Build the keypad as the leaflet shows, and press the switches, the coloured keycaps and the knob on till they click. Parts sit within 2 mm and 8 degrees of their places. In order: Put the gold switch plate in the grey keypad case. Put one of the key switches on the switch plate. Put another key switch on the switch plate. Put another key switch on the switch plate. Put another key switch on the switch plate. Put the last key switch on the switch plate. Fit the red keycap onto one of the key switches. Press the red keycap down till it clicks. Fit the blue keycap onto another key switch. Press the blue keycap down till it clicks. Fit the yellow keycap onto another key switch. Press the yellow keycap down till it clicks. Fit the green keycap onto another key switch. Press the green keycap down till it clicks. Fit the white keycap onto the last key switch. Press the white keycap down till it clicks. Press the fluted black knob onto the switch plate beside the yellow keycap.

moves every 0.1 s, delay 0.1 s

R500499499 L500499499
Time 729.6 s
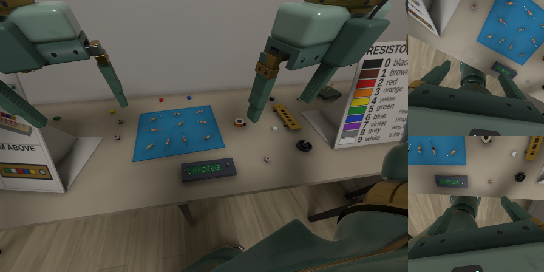C551 R533537296500600500591500541110e597512313 L450537294500600501591499542110e400490242

R500498499 L500498499
R501494499e502493497 L501494499e502493497
R501488498e503487494 L501488498e504486495
R501483497501500500500e504481492 L501482497501500500500e506480493
R501479498e503478492 L501479498e507478493
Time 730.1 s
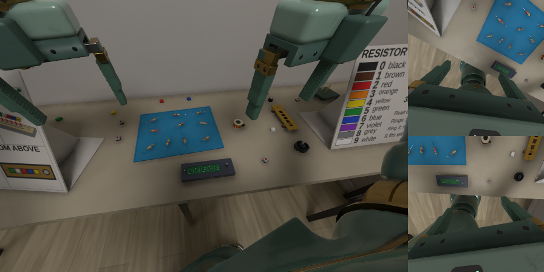C551 R533536298500600500591500541110e597512313 L449537296500600501591499542110e400490242

R500475499e503475491 L500475499e508475493
R500473499e503473490 L500473499e509474493
R500474499e503474490 L500474499e508475493
R500477499e503477491 L500477499e507478495
R500479500e503478492 L500479500e506479495
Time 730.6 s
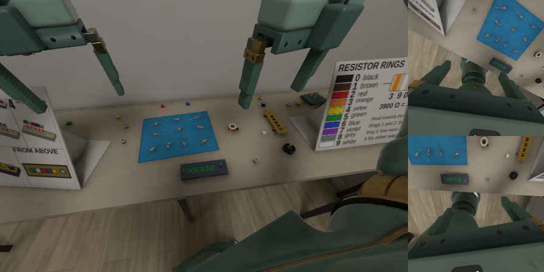C551 R530535303500600500591500541110e595511314 L447535301500600501591499542110e402489244

R500479500e503478492 L500479500e506479496
R500480500e503478493 L501479499e506479496
R500479499e503478493 L501479499e506479496
R500480499e503478493 L500480500e505480496
R500479500e503478493 L499479500e505480496
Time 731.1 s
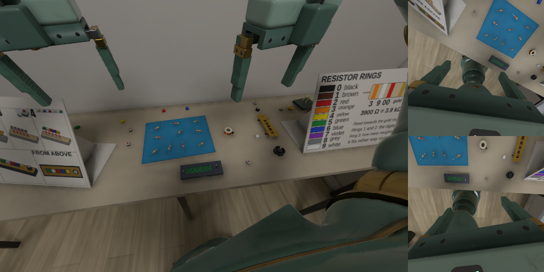C551 R528535308500600500591500541110e594510315 L445536306500600501591499542110e403489247

R500480500e502479494 L500480500e505481497
R500480499e502479494 L500480499e505481497
R500480500e502479494 L500480500e504482497
R500480500e502479494 L500481500e505482498
R500482500e502480495 L500482500e504482498
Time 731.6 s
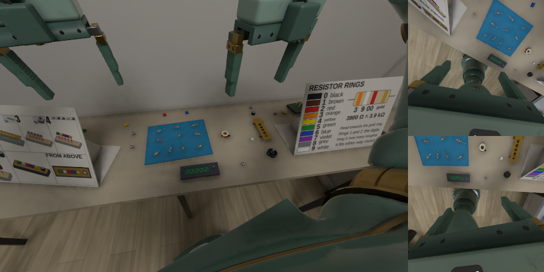C551 R526536313500600500591500541110e593509316 L443536311501600501591499541110e403490250

R500481500e502479495 L500481500e504481498
R500478500e502477494 L500479500e505480498
R500479500e501478494 L500479500e504481498
R500480500e501479495 L500480500e504482498
R500482500e501480496 L500482500e504483499
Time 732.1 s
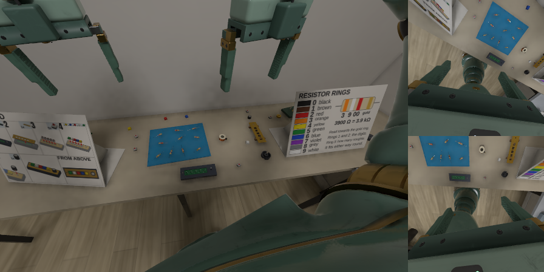C551 R524536317500600500591500541110e592508317 L441536315501600501591499542110e404491252

R500485500e502481496 L500485500e503484499
R499488500e502483497 L500489500500500500500e501486500
R500493500e501490498 L500494500
R500498500e501497499
R500500500499500500500 L499500500
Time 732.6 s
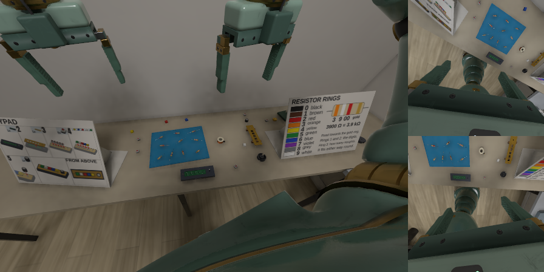C551 R523539320500600500591500541110e591507318 L440539318501600501591499542110e404491255

hold
hold
hold
B501498498
B503493491
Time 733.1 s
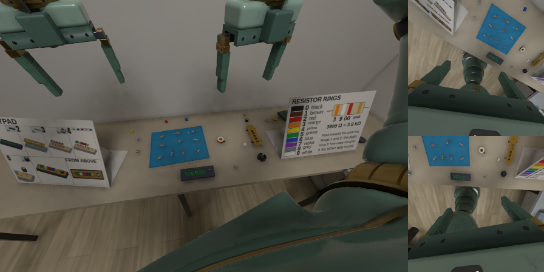C551 R523538320500600500591500541110e591507318 L439539318501600501591499542110e404491254

B505484481
B508474470
B512466459
B514458449
B515451441
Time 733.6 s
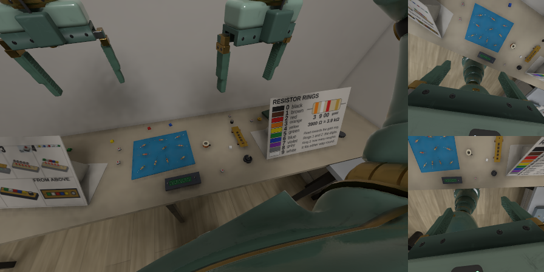C551 R523538320500600500591500541110e587507318 L440539318501600501591499542110e402491251

B517445435
B518440429
B519436425
B520434422
B520433421
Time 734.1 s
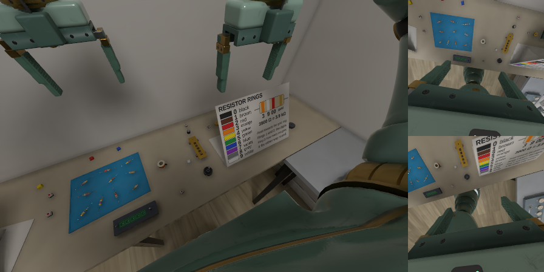C551 R523538320500600500591500541110e586507317 L440539318501600501591499542110e401491248

B519434422
B519437425
B518440429
L499499498500500500500 B517444435
B516451442
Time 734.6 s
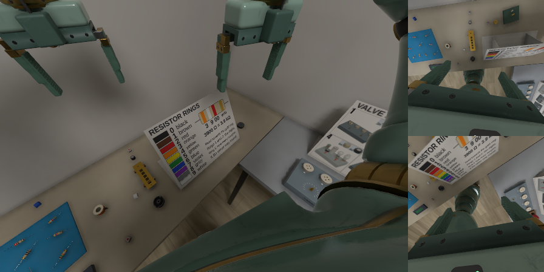C551 R523538320500600499591500541110e586507317 L439539318500600501591499542110e401491249

L500499498 B514458450
B511465459
B508474469
B506484480
B503493491
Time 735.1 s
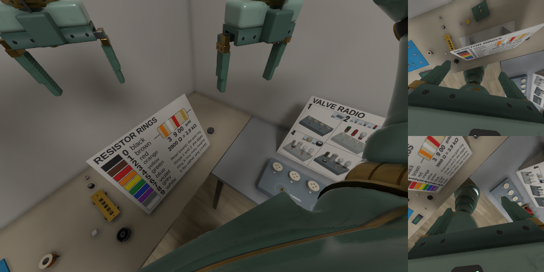C551 R523538320500600499591500541110e589507317 L439539318500600500591500542110e403491253

hold
hold
hold
hold
hold
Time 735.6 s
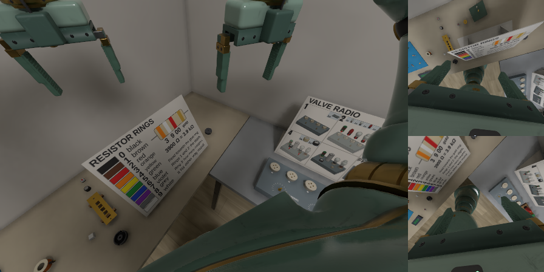C551 R523538320500600500591500541110e591507318 L440539318500600501591499542110e404491255

hold
hold
hold
hold
L500507495500499500460
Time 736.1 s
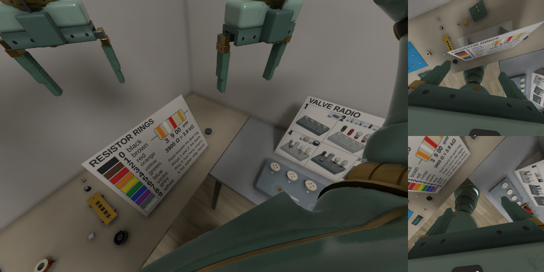C551 R523538320500600500591500541110e591507318 L440539318500600501591499542110e404491254

L498516489500498500460
L495530480500497500468
L493541472500495500500
L492548468500494500500
L492551466500493500500
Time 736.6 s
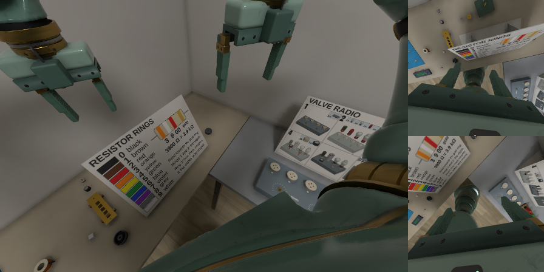C551 R523538320500600500591500541110e591507318 L437554308500600501588499547067e396495250

L491551464499493500500
L490551464499493500500
L489551464500493500500
L488551463500493500500
L486550463500493499500
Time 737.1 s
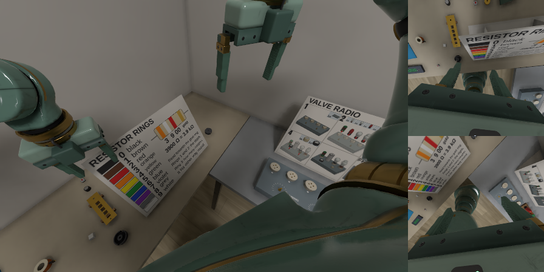C551 R523538320500600499591500541110e591507318 L432582289500600501581500558067e383506242

L483548465500493499500
L478548468500493500500
L472548472499493500500
L466547482499492500500e483541469
L461546494500492501500e488541474
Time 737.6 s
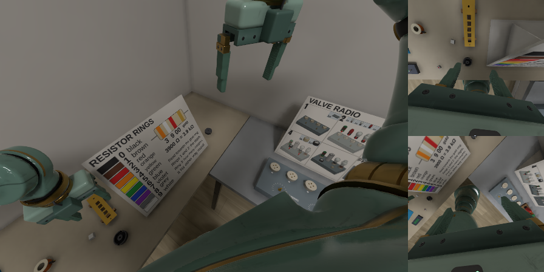C551 R523538320500600500591500541110e591507318 L420609273501600500573499569067e371523230

L459547508500492501500e494531487
L461545519501492501500
L468539523501493501500
L475533522501494500500
L484524517501496500500
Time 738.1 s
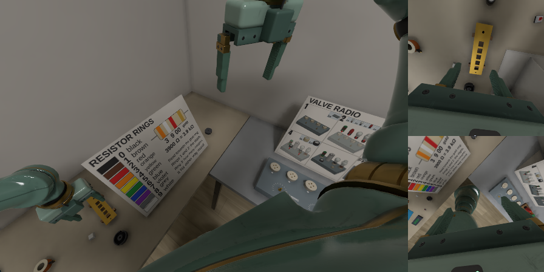C551 R523538320500600500591500541110e591507318 L400633279500600500562500579067e369539225

L492515510
L498506505501499501500
L500501502
hold
hold
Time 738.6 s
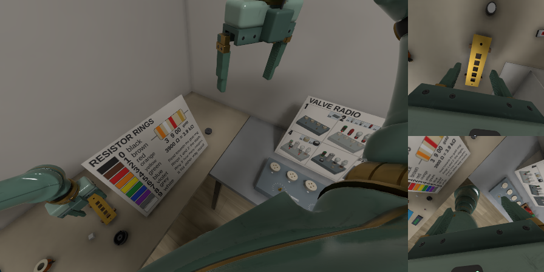C551 R523538320500600500591500541110e591507318 L397639282500600501559500580067e370543229

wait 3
L500499500
hold
L500499500
hold
hold
L501506499
L503513499500499499500
L503517498500498499500
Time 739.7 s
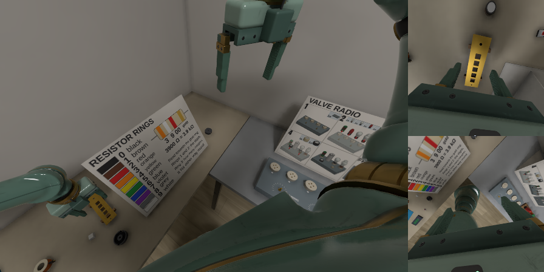C551 R523538320500600500591500541110e591507318 L397640283500600501559500581067e370544229

L503516498
L502514499
L501511500
hold
L500501500
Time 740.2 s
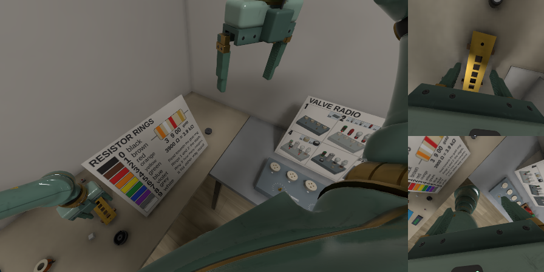C551 R523538320500600500591500541110e591507318 L398648282500600500558499581067e372548231

hold
L500500499500499500460
L500500499500499500460
L500499499500500500460
L500499500500501500490
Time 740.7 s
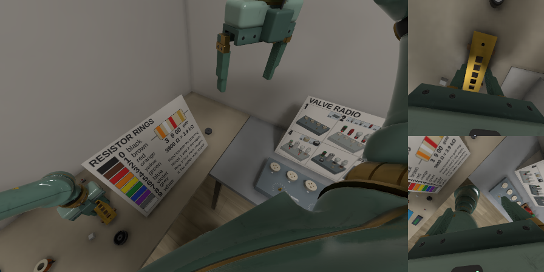C551 R523538320500600500591500541110e591507318 L398648282500600501557499582042e372549231

L500496500500500500490
L501490500500500500490
L501480500
L500469500
L500463499e496478492
L501463499
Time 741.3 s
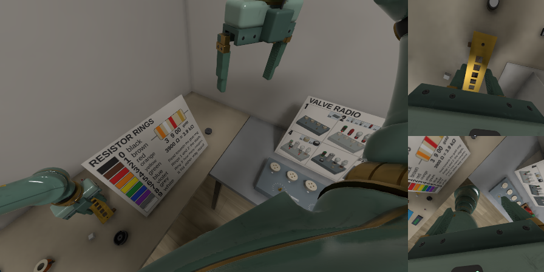C551 R523538320500600500591500541110e591507318 L398640282500600501558499582042e370544229

L501470500
L500480500
L500488500
hold
hold
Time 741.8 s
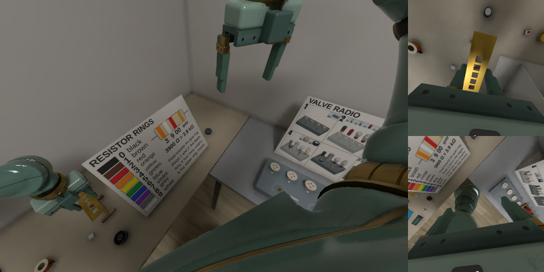C551 R523538320500600500591500541110e591507318 L398627282500600501558499582042e369537225

hold
hold
L499500494500503500500
L498501486500506501500
L496502474500512501500
L495502462500518500500
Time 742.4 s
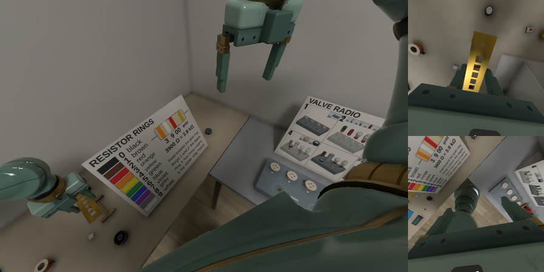C551 R523538320500600500591500541110e591507318 L398627279500600500561500579042e368537223

L493503451500523499500e495510447
L492504444500526500500
L491505441500528500500
L491504441500528500500
L491504440499528500500
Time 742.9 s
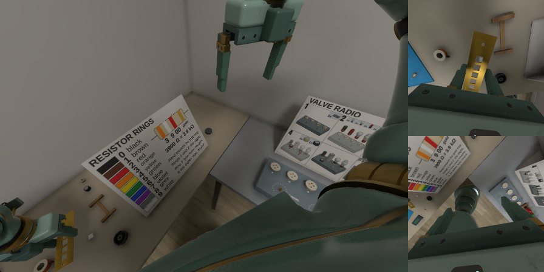C551 R523538320500600499591500541110e591507318 L394628254501600501589499546042e367541194

L491504440499528501500
L491504440499528501500e529493438
L491504440499529500500
L492503440499529500500
L492504440500528500500
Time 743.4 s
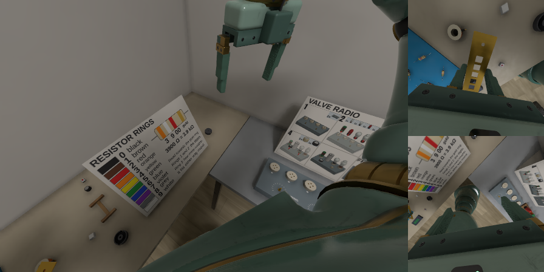C551 R523539320500600500591500541110e591508318 L389632222501600501600499494042e382540159

L492506443500527501500e542485461
L492509447500525501500e536488472
L493514458499521500500e522493484
L495517470499515500500
L497516483500509500500
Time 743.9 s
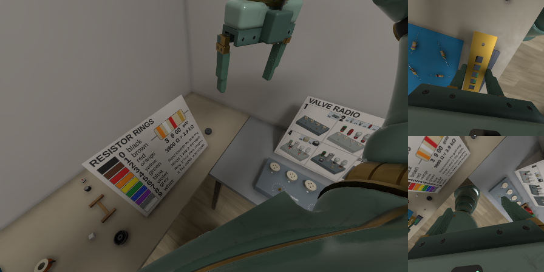C551 R523538320500600500591500541110e591507318 L385636193501600500586499449042e400532141

L499513492500504500500
L500507497
hold
hold
hold
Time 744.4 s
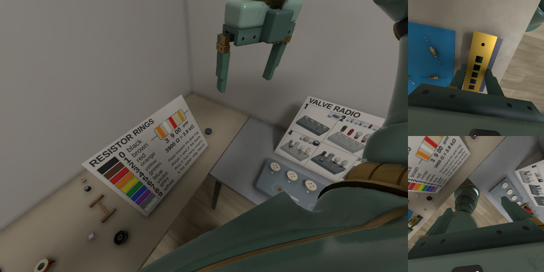C551 R523538320500600500591500541110e591507318 L385642188501600500582499443042e400533141

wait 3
L503500497
L505501494
L505502493
L505502493e507501495
hold
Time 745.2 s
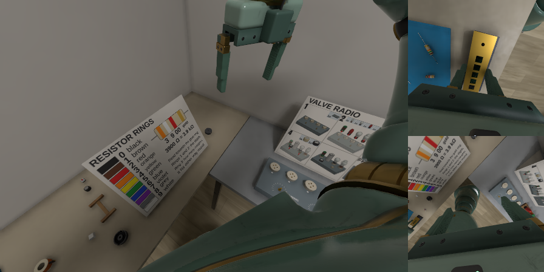C551 R523538320500600500591500541110e591507318 L386642186501600500582499443042e402533140

hold
hold
L500499500
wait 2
L500501499
L500502499
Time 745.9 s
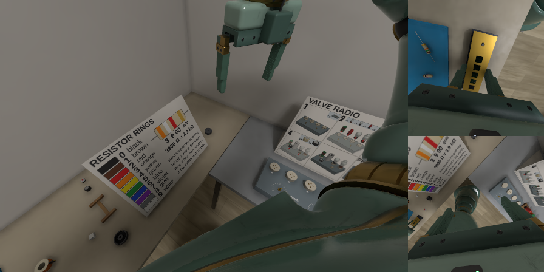C551 R523539320500600500591500541110e591507318 L387643185501600500582499443042e403534139

L500502500
hold
L500501501
hold
L500501500
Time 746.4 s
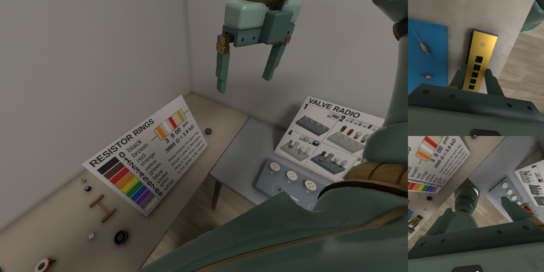C551 R523539320500600500591500541110e591507318 L387644185501600500582499443042e402534140

L501501500
L500501500
hold
L500501500
hold
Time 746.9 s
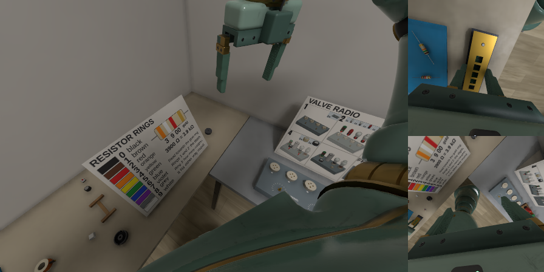C551 R523539320500600500591500541110e591507318 L387644185501600500582499442042e402535140

hold
L500500500
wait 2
L500501500
L500503500
L500504500
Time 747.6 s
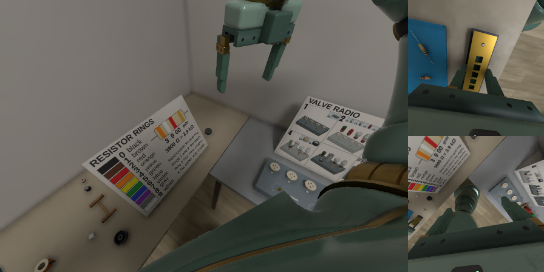C551 R523539320500600500591500541110e591507318 L387645185501600500582499443042e402535140

L500503500
L500502500
hold
hold
hold
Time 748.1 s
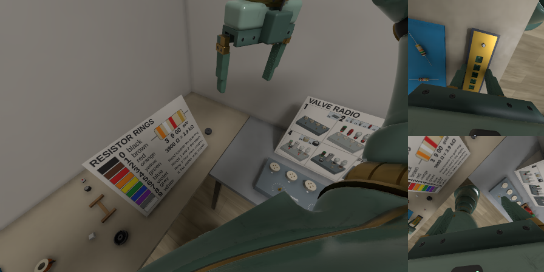C551 R523539320500600500591500541110e591507318 L387647185501600500582499443042e401536141

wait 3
L500500500
hold
hold
L500500500500500500514
L500500500500500500512
hold
hold
L501495500
L501487500e507492496
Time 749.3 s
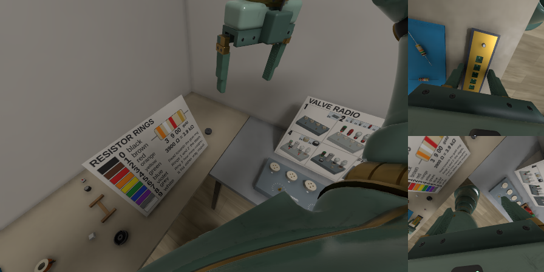C551 R523539320500600500591500541110e591507318 L387647185501600500582499443054e401536141

L499478508501499500500e507489496
L497470521501495499500e501488500
L493471536501491499480e487494509
L490482550502488499500e472506520
L488491559502486499500e461514530
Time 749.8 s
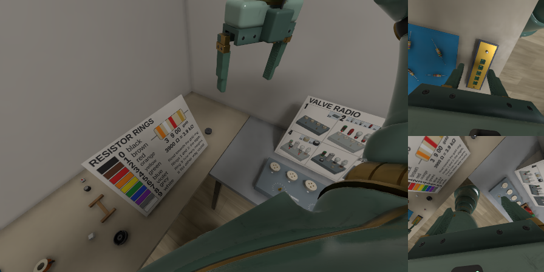C551 R523538320500600500591500541110e591507318 L385634193501600501586500448049e401531141

L487496562502485499500e458517538
L487498563502485499500e459515543
L488500563502485499500
L489500562502485500500
L489499562503485500500
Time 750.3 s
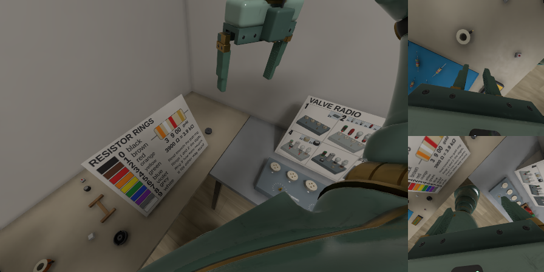C551 R523538320500600500591500541110e591507318 L379632226502600505596499473034e380538162

L488499562503484500500
L488499562502485500500e481504555
L488499562502485500500e486503557
L489499563503485500500e490501557
L489499562503485501500
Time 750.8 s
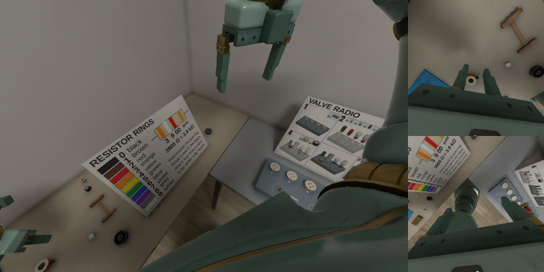C551 R523539320500600500591500541110e591507318 L372633260501600509600499502034e368543192

L487498562502485501500
L488500561502485501500
L489502561502485501500
L490508555501486501500
L491516545500489500500
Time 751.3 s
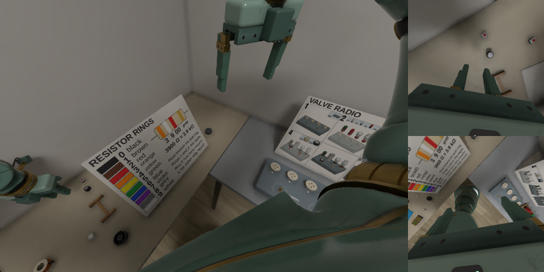C551 R523538320500600500591500541110e591507318 L366632294497599512595499530034e369544223

L493519531501493501500
L495518515501496501500
L497513504
hold
hold
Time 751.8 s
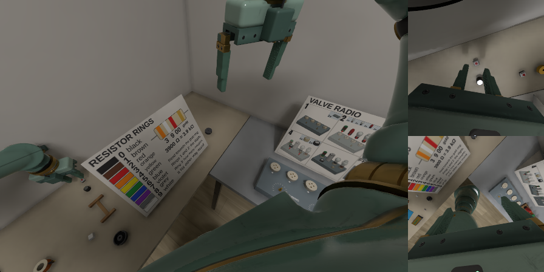C551 R523538320500600500591500541110e591507318 L364641309496599511591499542034e376552239

hold
hold
hold
hold
L499501500500496500500
L499502501500491500500
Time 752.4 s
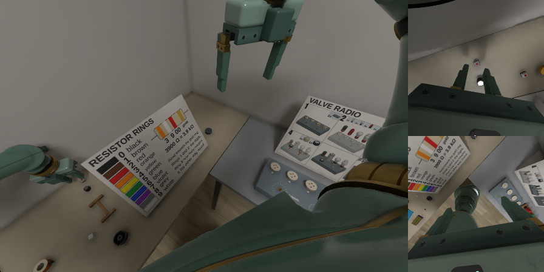C551 R523538320500600500591500541110e591507318 L363641309495599512591499542034e375552239

L499503502500483500500
L498504502500476500500e505498510
L498505503500472500500
L498504504500471500500
L498506502500475500500
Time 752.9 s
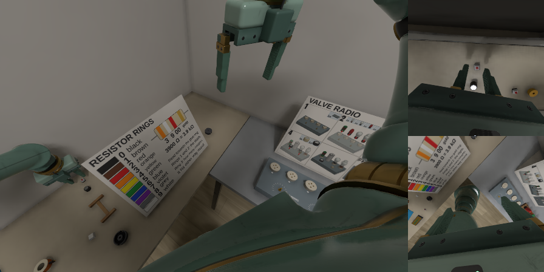C551 R523538320500600500591500541110e591507318 L362644310492599509567499574034e378552243

L499506502500482501500
L500508501500490501500
L500508500500496500500
L500505499
L500501500500500500466
